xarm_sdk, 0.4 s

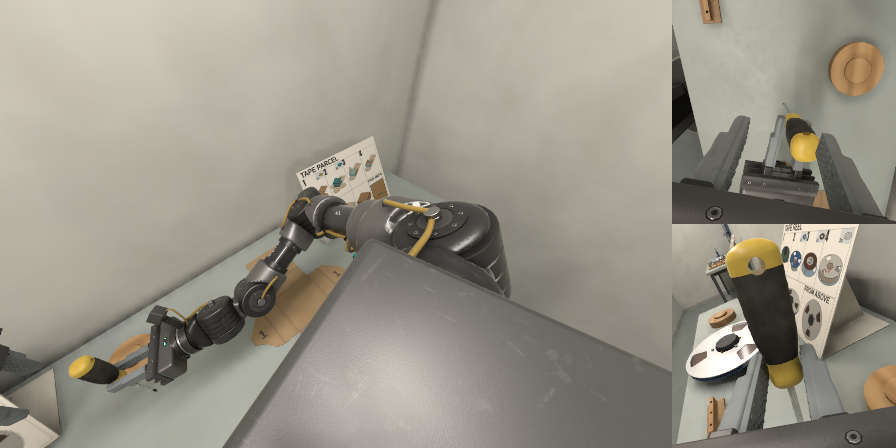R 508 64 213, 50 85 -18, 85 -52 -10, 27. L 509 116 342, 1 0 -100, 87 -50 1, 55. Base. Head -58 46. Camera 93 -68 750, 37 -59 -72, -85 -53 0
right.set_servo_cartesian([507.6, 63.8, 212.7, -151.3, -78.0, 30.4])
right.set_gripper_position(206)
left.set_servo_cartesian([509.0, 116.4, 341.7, 179.6, 0.0, 60.2])
left.set_gripper_position(425)
base.move(0.0, 0.0, 0.0)
head.move(-58.0, 46.1)

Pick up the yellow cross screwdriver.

right.set_servo_cartesian([500.0, 90.5, 211.9, -170.5, -84.2, 50.4])
right.set_gripper_position(0)
left.set_servo_cartesian([508.8, 116.0, 341.9, 179.6, 0.1, 60.2])
